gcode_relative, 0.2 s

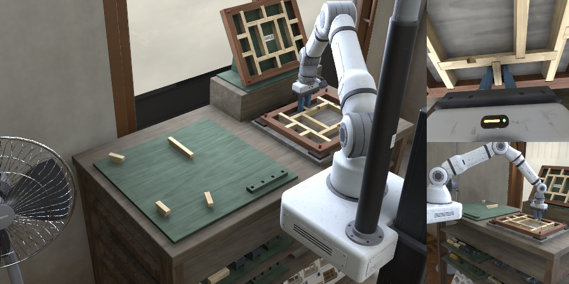R 625 -378 37, 0 0 -100, 1 100 0, 23. Camera -490 996 996, 65 -53 -54, -63 -78 1

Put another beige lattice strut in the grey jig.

G91 G1 X1.3 Y1.4 Z17.7 A-0.2 B0.0 C0.4 S26.2
